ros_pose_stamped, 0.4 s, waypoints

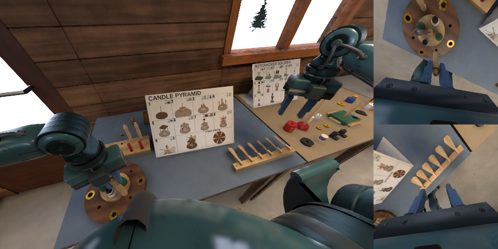R 328 -472 280, -1 0 -100, -57 -82 1, 50. L 315 136 173, 0 0 -100, 27 -96 0, 17. Base. Head -17 43. Camera 108 -24 547, 69 -21 -69, -29 -96 0
right_pose: {position: {x: 0.3285, y: -0.4719, z: 0.2795}, orientation: {x: 0.955, y: -0.296, z: -0.005, w: 0.002}}
right_gripper: {position: 0.0496}
left_pose: {position: {x: 0.3149, y: 0.1356, z: 0.1735}, orientation: {x: -0.991, y: -0.134, z: -0.002, w: 0.002}}
left_gripper: {position: 0.0167}
base: {forward: 0.0000, left: 0.0000, turn_left: 0.000}
head: {pan: -0.299, tilt: 0.758}

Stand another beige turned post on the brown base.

right_pose: {position: {x: 0.3285, y: -0.4719, z: 0.2794}, orientation: {x: 0.955, y: -0.296, z: -0.004, w: 0.002}}
left_pose: {position: {x: 0.3141, y: 0.1357, z: 0.1501}, orientation: {x: -0.992, y: -0.128, z: 0.000, w: 0.002}}
left_gripper: {position: 0.0109}
head: {pan: -0.302, tilt: 0.758}
